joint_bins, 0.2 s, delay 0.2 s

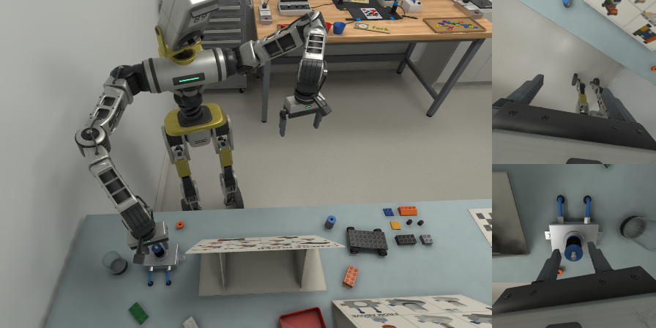R joints 87 26 -102 50 -83 78 -155, 592 -240 93, 0 0 -100, -2 -100 0, 52. L joints -38 132 48 91 122 -91 31, 446 300 344, 0 0 -100, 0 -100 0, 110. Torso joints 486. Base. Camera 1018 -55 958, -61 18 -77, 30 95 -1

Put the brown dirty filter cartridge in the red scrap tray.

128 128 128 128 128 128 128 120 128 128 128 128 128 128 128 255 128 128 128 128
